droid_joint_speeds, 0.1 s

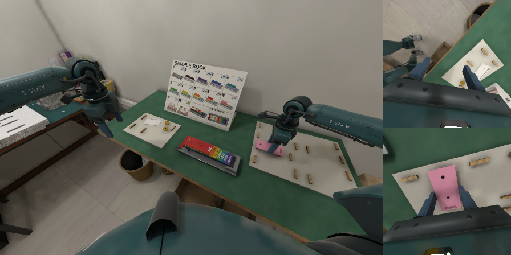R joints 60 76 -70 103 -99 82 -29, 409 -416 916, 0 0 -100, 82 -57 0, 54. L joints 94 43 -90 88 -87 92 -53, 515 224 1032, 0 0 -100, 99 -14 0, 80. Torso joints 433. Base. Camera 111 -13 1365, 72 -11 -68, -16 -99 0

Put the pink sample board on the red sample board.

[0.09, 0.03, 0.08, 0.05, 0.07, 0.15, 0.00, 0.60, 0.00, 0.00, 0.00, 0.00, 0.00, 0.00, 0.00, 0.27, 0.000, 0.000, 0.000, 0.00]
